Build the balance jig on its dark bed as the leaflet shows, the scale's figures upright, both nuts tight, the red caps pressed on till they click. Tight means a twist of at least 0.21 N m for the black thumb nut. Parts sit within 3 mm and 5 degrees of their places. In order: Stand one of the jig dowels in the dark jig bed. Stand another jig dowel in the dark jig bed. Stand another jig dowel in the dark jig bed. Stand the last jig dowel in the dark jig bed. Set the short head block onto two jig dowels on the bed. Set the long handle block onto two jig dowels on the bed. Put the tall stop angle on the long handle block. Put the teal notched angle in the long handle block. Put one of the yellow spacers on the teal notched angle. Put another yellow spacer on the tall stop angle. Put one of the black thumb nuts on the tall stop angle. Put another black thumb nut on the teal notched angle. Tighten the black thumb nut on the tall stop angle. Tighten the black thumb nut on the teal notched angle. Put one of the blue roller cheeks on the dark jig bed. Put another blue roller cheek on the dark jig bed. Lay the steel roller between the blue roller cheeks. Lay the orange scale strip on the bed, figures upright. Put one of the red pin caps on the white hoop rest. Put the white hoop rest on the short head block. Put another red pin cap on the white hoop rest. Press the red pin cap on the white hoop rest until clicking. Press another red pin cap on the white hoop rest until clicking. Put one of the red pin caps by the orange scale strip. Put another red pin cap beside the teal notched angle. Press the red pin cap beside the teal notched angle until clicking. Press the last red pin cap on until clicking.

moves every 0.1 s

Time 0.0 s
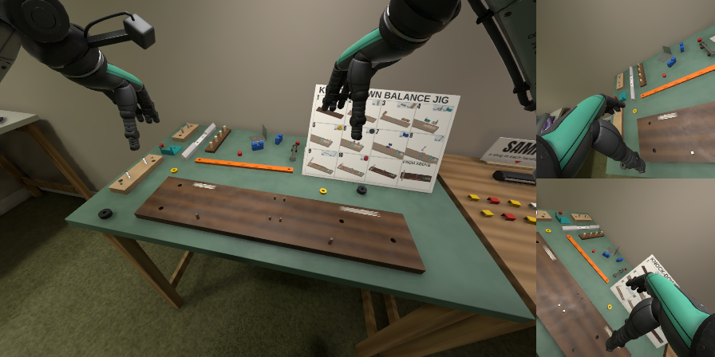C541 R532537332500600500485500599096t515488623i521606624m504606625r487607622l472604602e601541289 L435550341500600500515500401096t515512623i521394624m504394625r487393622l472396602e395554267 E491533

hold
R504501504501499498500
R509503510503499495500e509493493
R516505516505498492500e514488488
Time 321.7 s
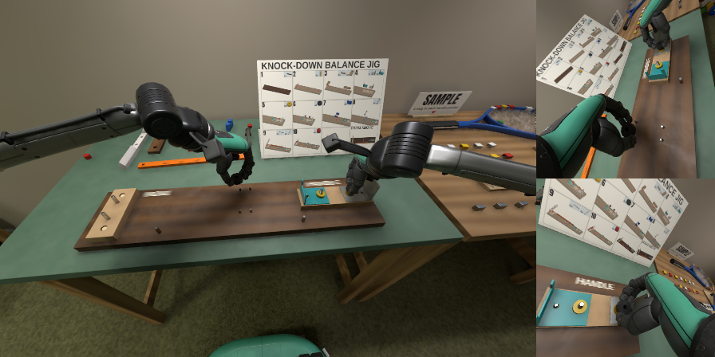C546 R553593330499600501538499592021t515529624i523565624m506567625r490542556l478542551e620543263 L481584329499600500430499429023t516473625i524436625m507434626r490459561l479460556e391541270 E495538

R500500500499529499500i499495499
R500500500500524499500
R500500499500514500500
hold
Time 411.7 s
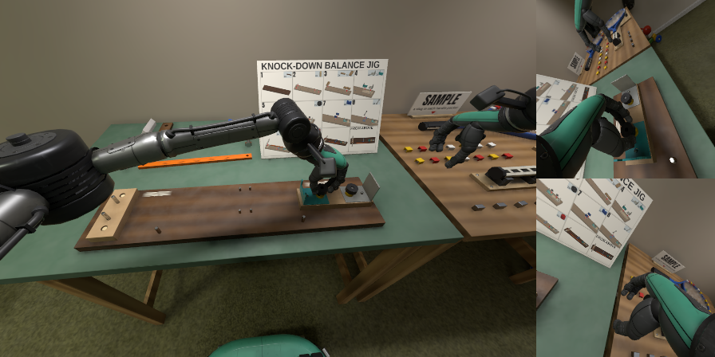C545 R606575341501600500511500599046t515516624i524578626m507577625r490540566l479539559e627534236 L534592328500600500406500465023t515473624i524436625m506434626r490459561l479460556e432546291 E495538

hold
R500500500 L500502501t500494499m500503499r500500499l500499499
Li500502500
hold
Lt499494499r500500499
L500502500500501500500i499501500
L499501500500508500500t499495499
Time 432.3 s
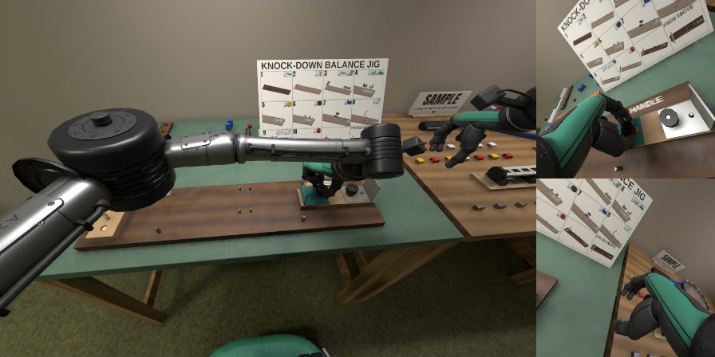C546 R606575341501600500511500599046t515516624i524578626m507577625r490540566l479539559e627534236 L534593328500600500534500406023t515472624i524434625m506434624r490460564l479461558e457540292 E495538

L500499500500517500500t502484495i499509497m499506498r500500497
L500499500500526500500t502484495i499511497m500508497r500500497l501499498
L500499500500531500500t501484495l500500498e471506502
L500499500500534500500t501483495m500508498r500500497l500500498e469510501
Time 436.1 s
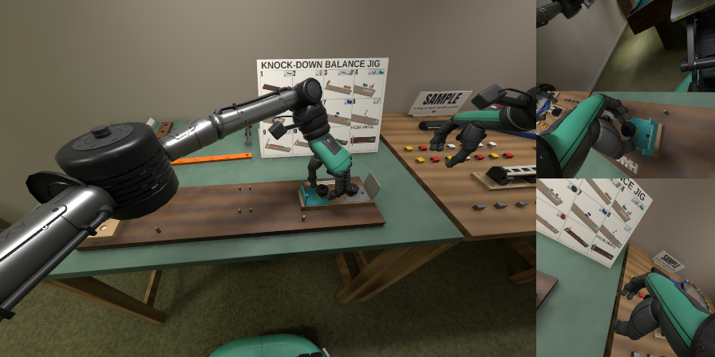C546 R606575341501600500511500599046t515516624i524578626m507577625r490540566l479539559e627534235 L534593328500600500424500565035t515478624i524428625m506428625r490458561l478460555e456544292 E495538

L500500500500480500500r500501504
L499500501500468500500r500502503l501501504
L499499500500461500500r500501503l500500502e458495501
L499499500500458500500l500500501e460488500
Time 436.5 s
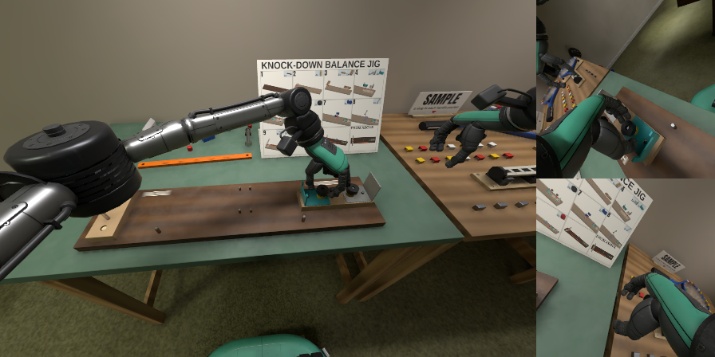C546 R606575341501600500511500599046t515516624i524578626m507577625r490540566l479539559e628535235 L534593328499600500403499523035t515478624i524428625m506428625r490460565l479461559e443544293 E495538

L500499500500457499500e468482499
L501501499500458499500
L501498500500459499500
L500500499500458500500e494481499
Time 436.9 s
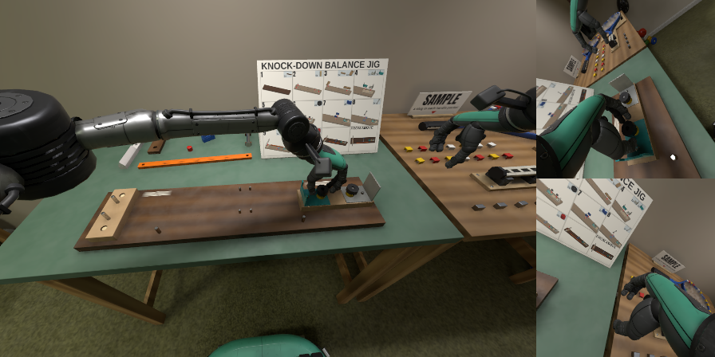C546 R606575341501600500511500599046t515516624i524578626m507577625r490540566l479539559e628534236 L534593328500600500407500463035t515478624i524428625m506428625r490460566l479461559e432535292 E495538

L500499500500457500500e501488500
L500500500500457500500
L500499501500457500500
L500499500501456500500
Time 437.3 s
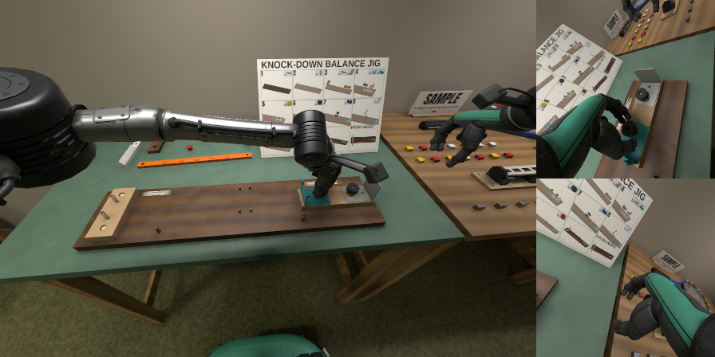C546 R606574341501600500511500599046t515516624i524578626m507577625r490540566l479539559e628534235 L534592328500600500446500416035t515478624i524428625m506428625r490460566l479461559e435530292 E495538

L500499500501456500500e530495501
L500500501500456500500e534502501
L500499501500457501500e535520500
L500501500500460501500e534536499
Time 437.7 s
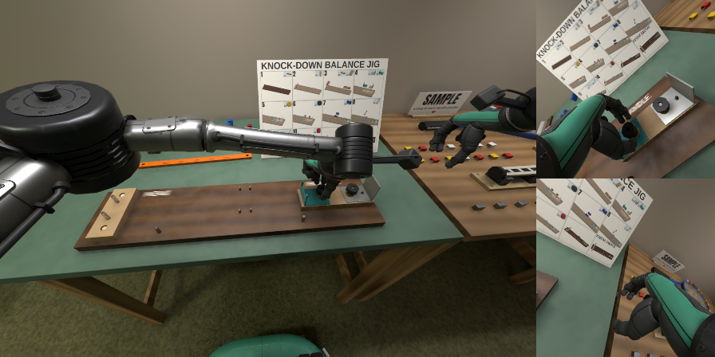C545 R606575341501600500511500599046t515516624i524578626m507577625r490540566l479539559e627535236 L534593329501600501505501400035t515478624i524428625m506428625r490460566l479461559e448534293 E495538

L500500500499465501500e532530496
L499502499499475501500
L499500498
hold
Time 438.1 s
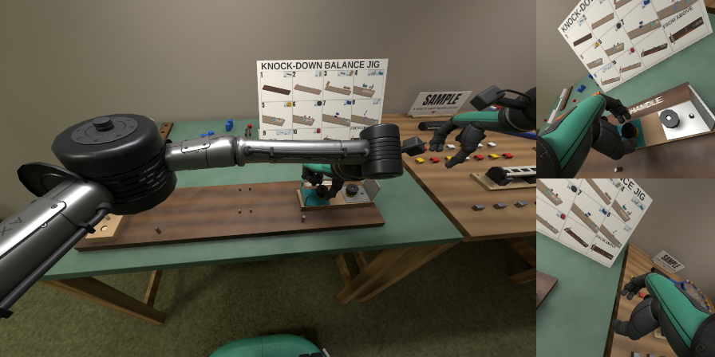C545 R606575341501600500511500599046t515516624i524578626m507577625r490540566l479539559e627534236 L534593329501600501533501406035t515479624i524428625m506428625r490460566l479461559e457541292 E495538

hold
Lt500497500i500501500
Lt501493499i500503500m500502500r500499498l500500499
L500500500t500495500i500504500m500504500r500499500l500500501
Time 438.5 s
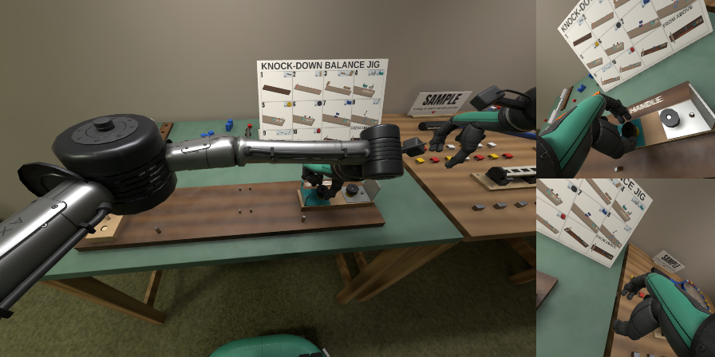C546 R606575341501600500511500599046t515516624i524578626m507577625r490540566l479539559e627534236 L534593328500600500533500406031t515476624i524430625m506429625r490460565l479461559e457541292 E495538

Lt500501500i500504500
Li500504500m500504500r500500501l500500501
Li500503500m500504500
Lt500495499i500501500m501500500l500500499
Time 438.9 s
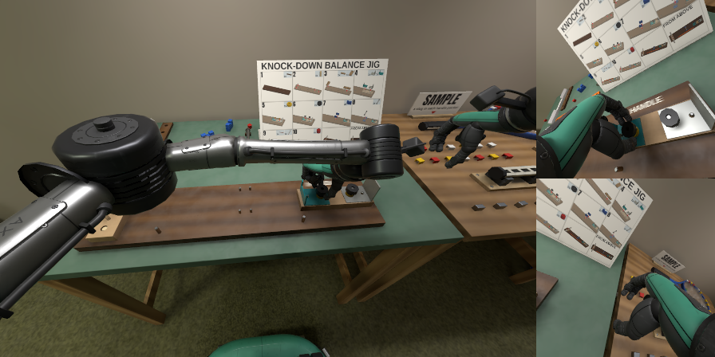C546 R606575341501600500511500599046t515516624i524578626m507577625r490540566l479539559e628534236 L534593329500600500533500406028t515477624i524434625m506434625r490459566l478461560e457541292 E495538

Lt501487498i499503499m500502499r500500498l501500498
Lt502480495i499507498m500506498r500500497l501500497
Lt502481495i499508498
L500500500500506500500t502482495i499510497m500508497r500500497l501500497
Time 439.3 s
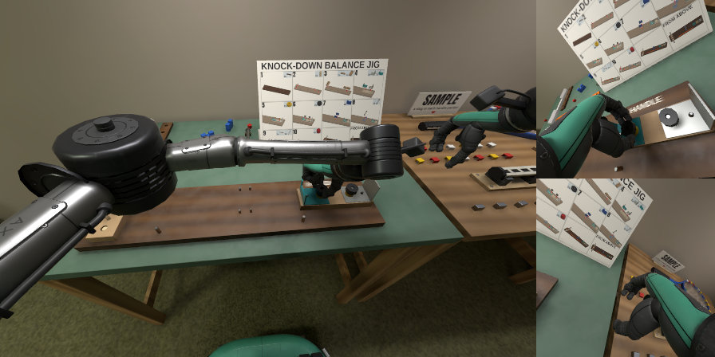C545 R606575341501600500511500599046t515516624i524578626m507577625r490540566l479539559e627534236 L534593329500600500533500406022t515472624i524434625m506435624r490459563l479461557e457541292 E495538

L500500500500515500500i499511497r500500497
L500499500500524500500l500500498
L500499500500531500500r500500497l500500498
L500500500500534500500
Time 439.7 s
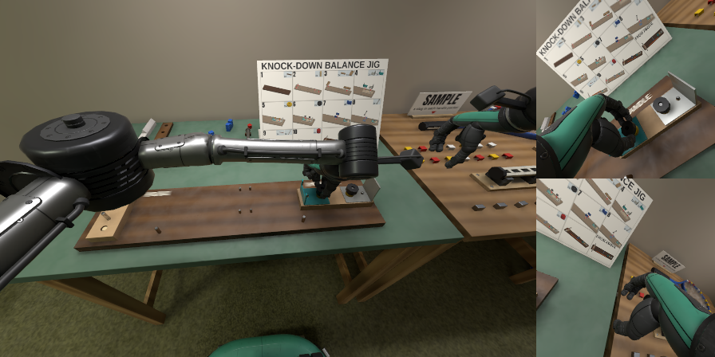C546 R606575341501600500511500599046t515516624i524578626m507577625r490540566l479539559e628534236 L534593328499600500495500400022t515472624i524435625m507435624r490460560l479461554e449541293 E495538

L500500500500534500500t501484495i498509497m499506498r500499497l500499498e470497501
L500499500500534499500i498509498l500499498e472497500
L500499499500535499500t501485496r500499498
L500499499500535500500r500499498l500499498
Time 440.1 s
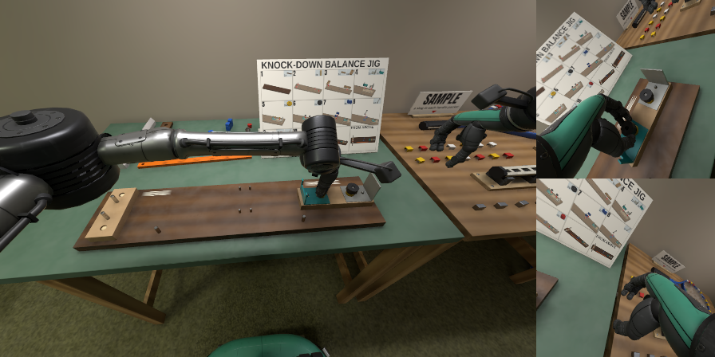C546 R606575341501600500511500599046t515516624i524578626m507577625r490540566l479539559e628534235 L534593328500600501447500415022t515472624i524434625m505435624r490459557l479460552e437540293 E495538

L500500500500534500500
L500500500500534500500
L500500500500535500500t501487497i499508498m501504499r499499499l500499500
L500500500499535500500
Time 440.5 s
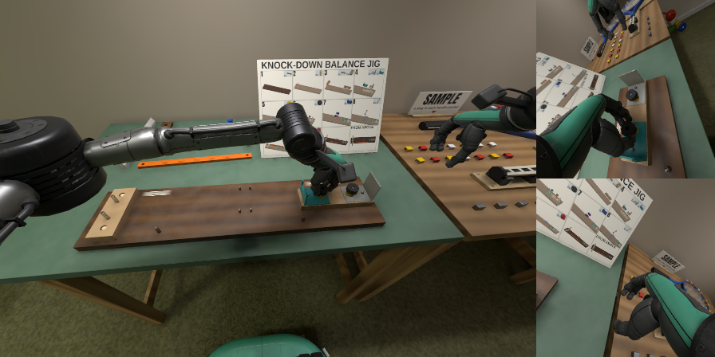C546 R606575341501600500511500599046t515516624i524578626m507577625r490540566l479539559e628534235 L534593328500600501413500451022t515472624i524435625m506435624r490458556l478458551e432542292 E495538

L500500500499535500500t500488497i499507498
L500500499500535500500t500489497m500503499r500499500
L500500499500535500500t500490497i499506498e513509500
L500500499500535500500e519507501
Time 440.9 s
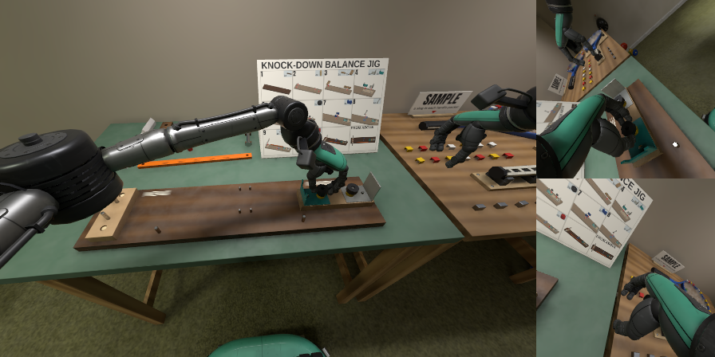C546 R606575341501600500511500599046t515516624i524578626m507577625r490540566l479539559e628534235 L534593328500600500400500493022t515472624i524435625m506435624r490457556l478458551e435547292 E495538

L500500499500535500500t500491498e524506501
L500500499500535500500t500489497e529504500
L500500499500535500500t501487497i499507498m500504499e533495500
L500500499500532500500e533486500
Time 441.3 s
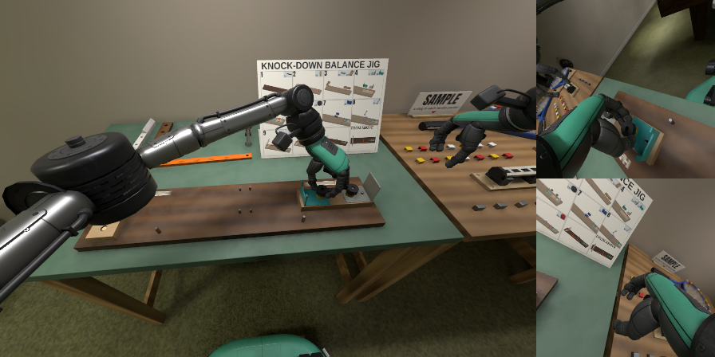C546 R606575341501600500511500599046t515516624i524578626m507577625r490540566l479539559e628534235 L534593328500600500410500543022t515472624i524435625m506435624r490457556l478458551e446548292 E495538

L500499500501528500500t501485496i499508498m500505498e532485499
L500499500501519500500t501486496e524490498
hold
L499499500500502500500
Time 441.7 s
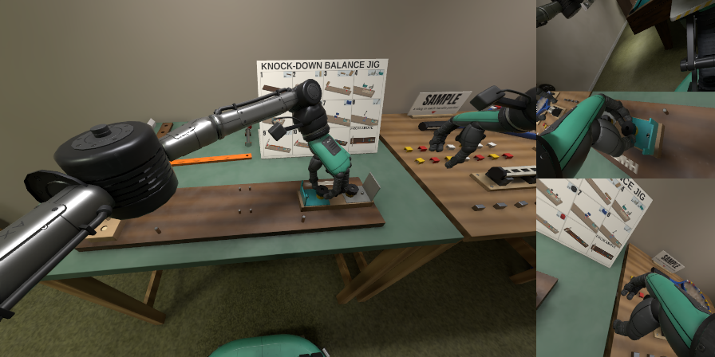C545 R606575341501600500511500599046t515516624i524578626m507577625r490540566l479539559e627534236 L534593328500600500425500566022t515472624i524435625m506435624r490457556l478458551e456544292 E495538

Lt500488497i498507498m500504499
hold
Lt500489497
Lt500495499i500503499m500502499
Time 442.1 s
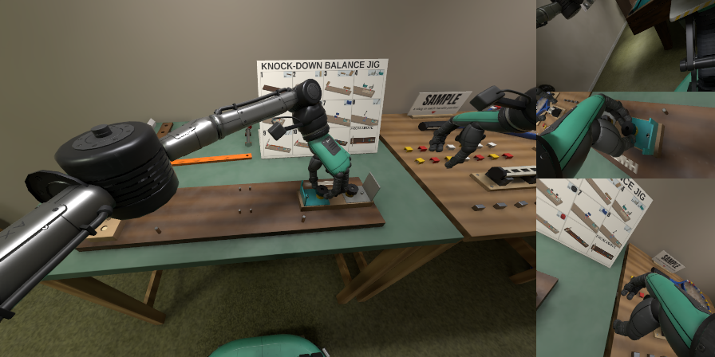C545 R606575341501600500511500599046t515516624i524578626m507577625r490540566l479539559e627534236 L533593328500600500425500566022t515472624i523435625m506435625r490457556l478458551e456544292 E495538

Lt501500500i501500500m500500499
Lt500501500i501499500m500499500
Lt500501500i500498500m500498500
L500500499t500502500i500498500m500498500
Lt500503500i500497500m500496500
Lt500505500i500496500m500496500r500500503l500500502
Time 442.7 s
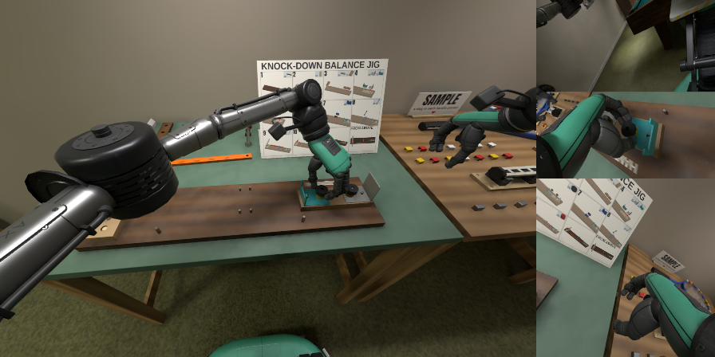C545 R606575341501600500511500599046t515516624i524578626m507577625r490540566l479539559e628534236 L534593328500600500425500566028t515475624i524432625m506432624r490457556l478458551e456544292 E495538

Lm500496501r500502506l501502505
Lt500502500i499498500r500501504l501503505
Lr500502505l501502505
L500500500500492500500r500501504l500500503
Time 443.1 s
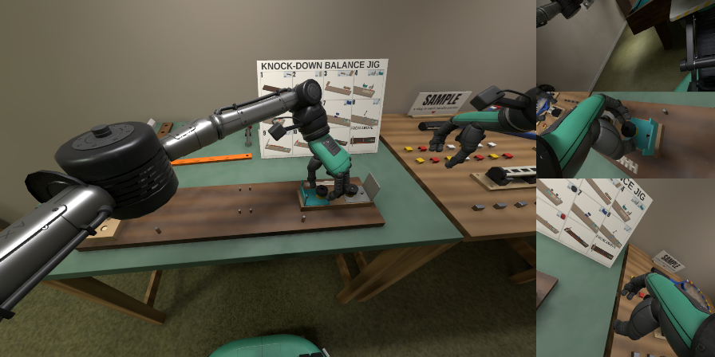C545 R606575341501600500511500599046t515516624i524578626m507577625r490540566l479539559e627534236 L534593328500600500425500566035t515479624i524428625m506428625r490458561l479461556e456544292 E495538

L500500501500480500500r500502503l500500502
L499499501500469500500r500500502l500500502
L499499500500462500500r500500502e458494502
L500499500500458499500e460487500
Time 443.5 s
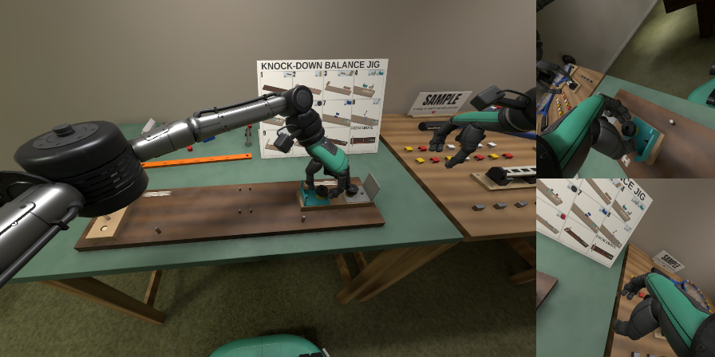C546 R606575341501600500511500599046t515516624i524578626m507577625r490540566l479539559e628534236 L534593328499600500405499532035t515479624i523428625m506428625r490460565l479460559e443543293 E495538

L500499500500457499500e467481499
L500499499500458499500e477474498
L500500499500459500500
L500499500500459500500e495476498
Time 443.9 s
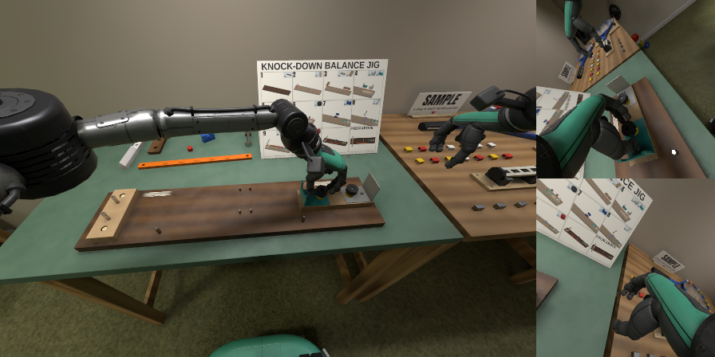C545 R606575341501600500511500599046t515516624i524578626m507577625r490540566l479539559e628534236 L534593328500600500402500478035t515479624i523428625m506428625r490460566l479460559e433533292 E495538

L501500499500459499500e502486500
L501499500500458499500e509489500
L500499501500458500500e517490501
L500498501500457500500e524491501
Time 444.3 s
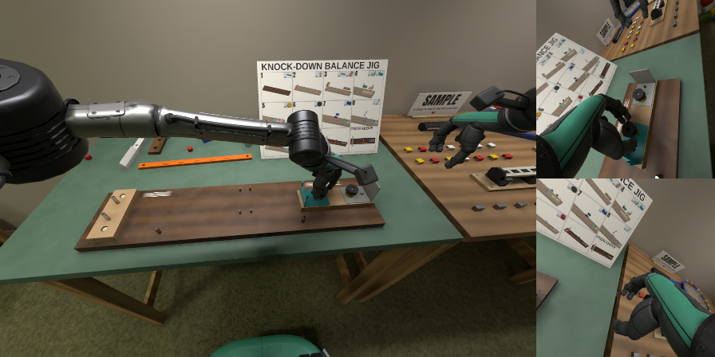C545 R606575341501600500511500599046t515516624i524578626m507577625r490540566l479539559e628534236 L534593328500600500437500422035t515479624i523428625m506428625r490460566l479460559e436528292 E495538

L500501500500456500500e529496502
L500499501501456501500e534499501
L500501500500457501500e534518501
L500499500500459501500e532533500
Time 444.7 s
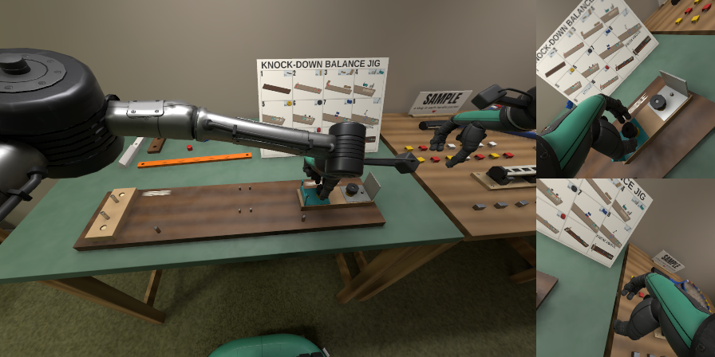C546 R606575341501600500511500599046t515516624i524578626m507577625r490540566l479539559e627534235 L534593328501600501487501401035t515479624i523428625m506428625r490460566l479460559e448529293 E495538

L499500499499463501500e530533498
L499502499499473501500e524520497
L500500500500486501500e513507498
hold
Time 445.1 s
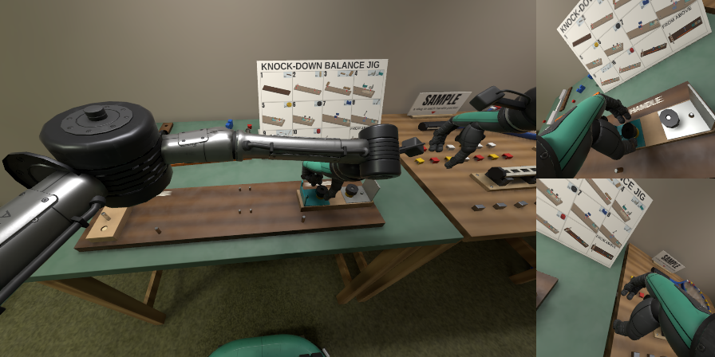C546 R606575341501600500511500599046t515516624i524578626m507577625r490540566l479539559e627534236 L534593329500600501533501406035t515479624i523428625m506428625r490460566l479460559e457538292 E495538

L499500499
Lt500499500m500501500
hold
Lt500495500i500505500m500505500
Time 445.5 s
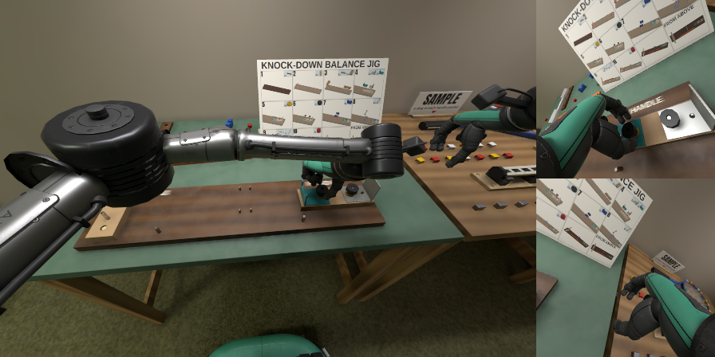C546 R606575341501600500511500599046t515516624i524578626m507577625r490540566l479539559e628534236 L534593329500600501534501406034t515478624i523428625m506429625r490460566l479460559e457538292 E495538

Lm500505500
Lt500499500i500505500m500505500
L500500500t500498500i500500499m500501500
Lt500493498i500502499m500502498r500500498l500500499
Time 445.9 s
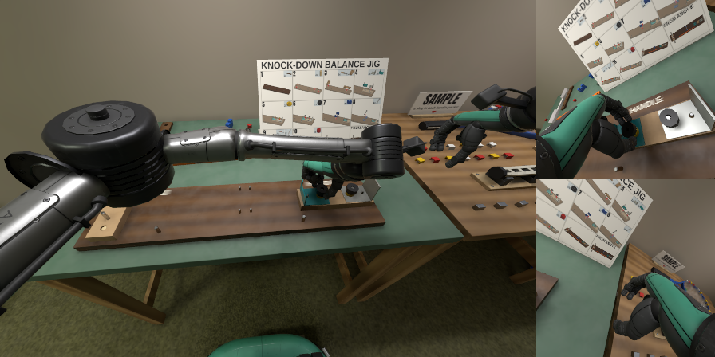C546 R606575341501600500511500599046t515516624i524578626m507577625r490540566l479539559e628534236 L534593328500600501534501406027t515476624i523434625m506434625r490460566l479460559e457538292 E495538

Lt501485496i499505498m500505497r500500497l500500497
Lt502481495i499508499m500507497l501500497
Li499507498r500500497
L500499500500505500500t502483495i499508498m500508497r500500497l501499498
